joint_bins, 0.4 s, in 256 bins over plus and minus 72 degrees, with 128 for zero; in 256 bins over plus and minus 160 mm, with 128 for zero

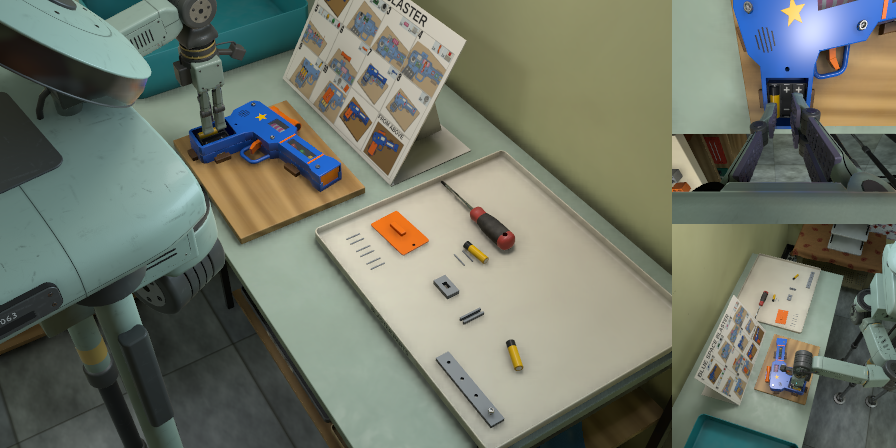R joints -108 102 77 107 75 98 8, 504 371 88, 0 0 -100, -16 -99 0, 18. Torso joints 554. Base. Camera -41 -734 1004, 43 56 -71, 78 -62 -3

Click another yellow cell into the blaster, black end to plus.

128 130 126 126 126 130 128 37 128 128 128 128
